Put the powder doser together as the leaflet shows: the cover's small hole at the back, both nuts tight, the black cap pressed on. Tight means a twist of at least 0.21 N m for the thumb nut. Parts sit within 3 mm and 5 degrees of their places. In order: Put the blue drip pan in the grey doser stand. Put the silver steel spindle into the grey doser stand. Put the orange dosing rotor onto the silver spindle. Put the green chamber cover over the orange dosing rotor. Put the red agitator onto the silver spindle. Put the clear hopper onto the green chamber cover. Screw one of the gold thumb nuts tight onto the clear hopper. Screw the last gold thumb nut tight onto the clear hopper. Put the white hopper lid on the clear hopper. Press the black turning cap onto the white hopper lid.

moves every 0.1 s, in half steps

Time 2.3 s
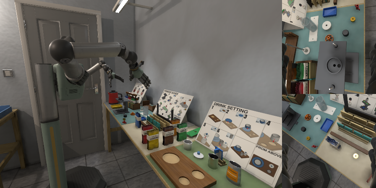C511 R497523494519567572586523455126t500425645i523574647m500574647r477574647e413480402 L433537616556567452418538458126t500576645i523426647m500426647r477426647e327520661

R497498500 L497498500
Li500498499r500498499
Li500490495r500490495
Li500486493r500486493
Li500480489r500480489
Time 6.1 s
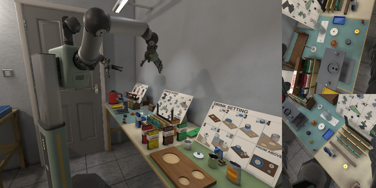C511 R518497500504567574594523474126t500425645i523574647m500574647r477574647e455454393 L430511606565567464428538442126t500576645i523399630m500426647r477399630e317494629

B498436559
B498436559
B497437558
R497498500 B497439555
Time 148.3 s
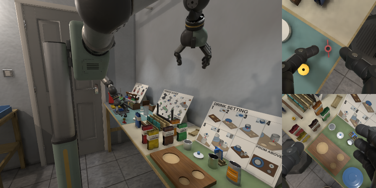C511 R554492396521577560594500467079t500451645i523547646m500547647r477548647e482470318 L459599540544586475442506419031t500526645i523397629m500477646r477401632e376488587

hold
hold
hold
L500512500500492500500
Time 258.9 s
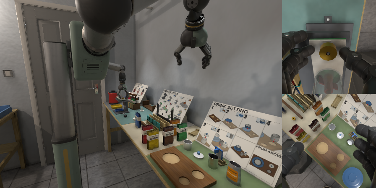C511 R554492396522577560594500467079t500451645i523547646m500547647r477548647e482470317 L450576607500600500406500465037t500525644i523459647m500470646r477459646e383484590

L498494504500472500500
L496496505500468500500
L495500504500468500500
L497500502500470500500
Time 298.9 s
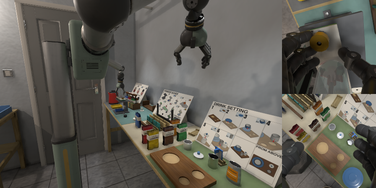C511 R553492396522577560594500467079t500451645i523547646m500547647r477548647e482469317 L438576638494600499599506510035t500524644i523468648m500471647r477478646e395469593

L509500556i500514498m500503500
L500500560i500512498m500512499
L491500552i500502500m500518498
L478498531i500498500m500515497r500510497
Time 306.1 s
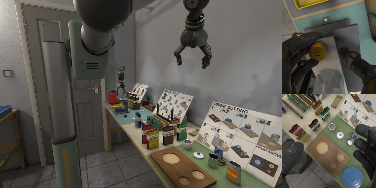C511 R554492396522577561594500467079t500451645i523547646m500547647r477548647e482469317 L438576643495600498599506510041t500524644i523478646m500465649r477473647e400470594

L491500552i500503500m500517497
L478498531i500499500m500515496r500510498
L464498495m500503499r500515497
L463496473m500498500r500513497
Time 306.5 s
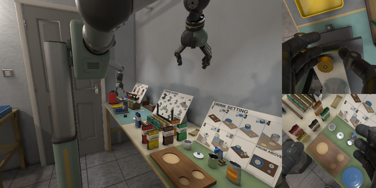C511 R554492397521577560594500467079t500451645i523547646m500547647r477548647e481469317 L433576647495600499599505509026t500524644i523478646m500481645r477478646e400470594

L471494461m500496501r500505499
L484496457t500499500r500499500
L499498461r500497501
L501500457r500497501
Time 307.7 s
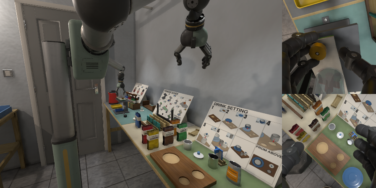C511 R554492395522577561594500467079t500451645i523547646m500547647r477548647e482469317 L438576643495600498599505511043t500524645i523478646m500464648r477477647e400471594

L490502554i500504499m500518497
L474498542i500499500m500520497
L463500515i500497501m500516497r500510498
L464502485m500501500r500511498
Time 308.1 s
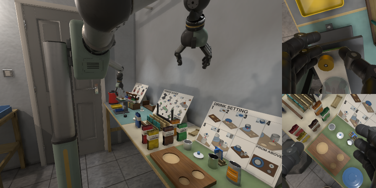C511 R554492397521577560594500467079t500451645i523547646m500547647r477548647e482469317 L433576647496600499599505510024t500524645i523478646m500483646r477476647e399471594

L471496467m500496501r500505499
L484494455r500501500
L493496450t500496499r500499500
L503500453t500496499m500498500
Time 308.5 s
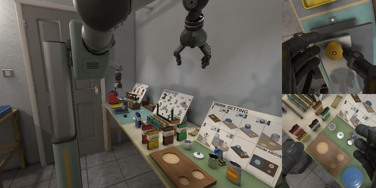C511 R553492396522577560594500467079t500451645i523547646m500547647r477548647e481469317 L432576639496600500599504510033t500530646i523478647m500479647r477479646e389470593

L506500458t500493498
L525502474t500493498r500499500
L541502492t500497499
L539502513t500499500e550498508
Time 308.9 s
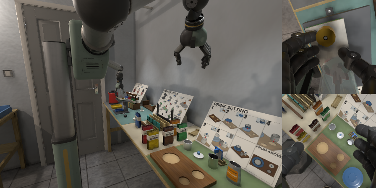C511 R553492396522577560594500467079t500451645i523547646m500547647r477548647e481469317 L437576635495600499599505510028t500523644i523472648m500477647r477478646e391470593

L530500530t500501500e552498506
L516500548t500502501e552498506
L506498558i500512498e547504503
L497498570i500512497m500506499
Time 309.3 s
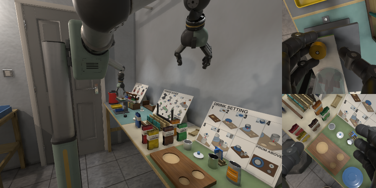C511 R554492395521577561594500467079t500451645i523547646m500547647r477548647e482469317 L438576643495600498599505511043t500524645i523477647m500464649r477476647e400470594

L490502557i500505499m500517497
L476498538i500499500m500517497
L464498499m500506499r500513498
L464496475m500499500r500512498
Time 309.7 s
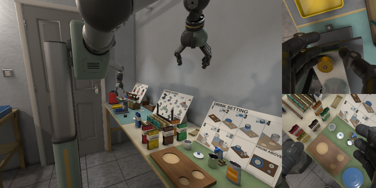C511 R554492397521577560594500467079t500451645i523547646m500547647r477548647e482469317 L433577647496600499599505510026t500525645i523478646m500480646r477477647e399470594

L470494463r500505499
L484494457r500501500
L494498458r500498500
L502502456t500495499
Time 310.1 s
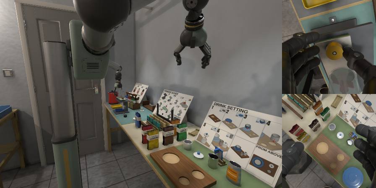C511 R553492396522577560594500467079t500451645i523547646m500547647r477548647e481469317 L432576641496600500599504510034t500530646i523478646m500478646r477479646e390469593

L506502458t500493498
L525500469t500493498
L542500489t500498499
L539500513
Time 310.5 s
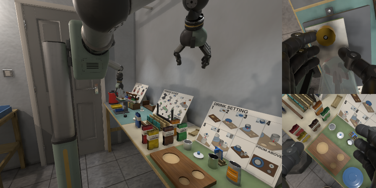C511 R553492396522577560594500467079t500451645i523547646m500547647r477548647e481469317 L437576635495600499599505510028t500523644i523471647m500478646r477478646e391469593

L528502531
L517500547i500510498
L506498558i500513498
L499498573t500500501i500515498m500508499
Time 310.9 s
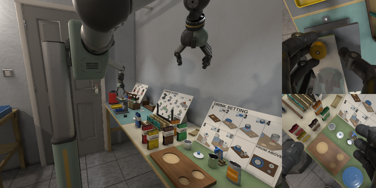C511 R554492395522577561594500467079t500451645i523547646m500547647r477548647e482469317 L438576643495600498599505511042t500524644i523477647m500464648r477476646e400471594

L491502559i500505499m500517497
L476498538i500499500m500517497r500506499
L468498497m500506499r500513498
L476496471m500499501r500512499
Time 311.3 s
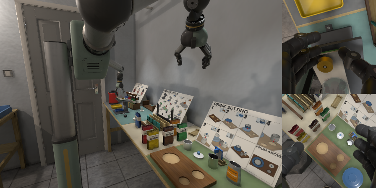C511 R554492397521577560594500467079t500451645i523547646m500547647r477548647e482469317 L434577647495600499599505510025t500524645i523479646m500481646r477477647e399471594

L492494459502496499500r500507499
L500496460501480494500r500501500
L501498472501462492500r500498500
L502498486501450494500
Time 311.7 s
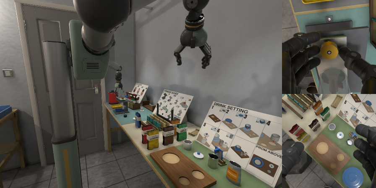C511 R553492396522577560594500467079t500451645i523547646m500547647r477548647e481469317 L434576640500600500596500529028t500524645i523478646m500478647r477479646e390470593

L500500493500444497500
L500500497500444500500
L499500498500448500500
L499498498500468500500
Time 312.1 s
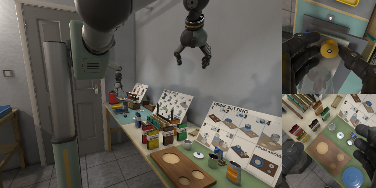C511 R554492396522577560594500467079t500451645i523547646m500547647r477548647e481469317 L434576640500600500579500561028t500524645i523478646m500478647r477478647e388471592

hold
hold
hold
L499500498t500497499i500501500m500502499r500502500
L496502498t500494499i500504500m500506499r500505500e505494504
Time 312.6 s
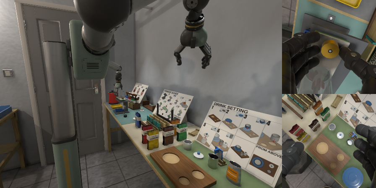C511 R554492396522577560594500467079t500451645i523547646m500547647r477548647e481469317 L434576640500600500576500565028t500524645i523478646m500479647r477478647e389471592

Lm500505500
Lt500500499i500504500m500504500r500505500
L496500495500498500500t500501500i500504500m500499500r500505500
Li500504500r500505500
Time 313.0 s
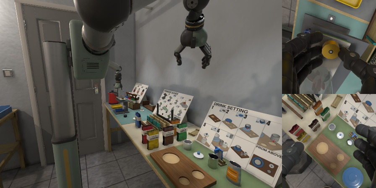C511 R554492396522577560594500467079t500451645i523547646m500547647r477548647e481469317 L434576640500600500576500565023t500523645i523483646m500482647r477484647e388470592

Li500504500r500505500
Li500504500r500505500
Li500504500r500505500
Li500504500r500505500
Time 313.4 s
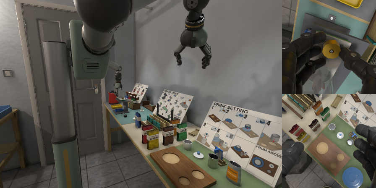C511 R554492396522577560594500467079t500451645i523547646m500547647r477548647e481469317 L434576640500600500575500566025t500523645i523488646m500481647r477490647e388470592

Li500504500r500505500
Li500504500r500505500
Li500504500
Li500505500
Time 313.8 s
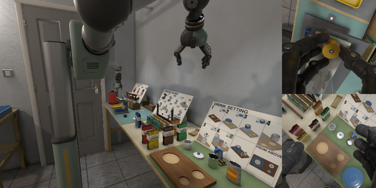C511 R554492396522577560594500467079t500451645i523547646m500547647r477548647e481469317 L434576639500600500575500566025t500523645i523492646m500480647r477495647e388470592

L497500500500498500500t500494498i500502499m500503499r500503498
L497500500500504500500t500482494i500507497m500509497r500508496
L498500501500530500500t500500501i500502500m500503500r500499500
L498498501500558500500t500499500i500499501m500500501r500499501
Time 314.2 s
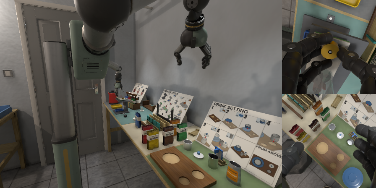C511 R554492396522577560594500467079t500451645i523547646m500547647r477548647e481469317 L434577640500600500581500559019t500519644i523497645m500483646r477500644e389470592

L497498500500570500500t500488495i500504498m500507498r500503498
L497500500500570500500t500475489i500511495m500513496r500511495
L498498501500570500500t500472486i500514493m500515494r500514493
L496498501500564500500t500478489i500508496r500508496
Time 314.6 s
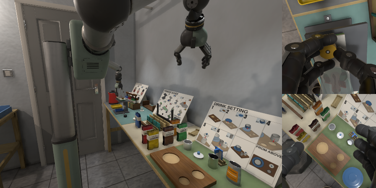C511 R554492396522577560594500467079t500451645i523547646m500547647r477548647e481469317 L435576640501600500600499510015t500514642i523504642m500481647r477507641e389470593

L490500500500538500500t500480490i500505498m500520493r500505498
L488500501500514500500t500479489i500503499m500520493r500501500
Lr500502500
Lm500520493
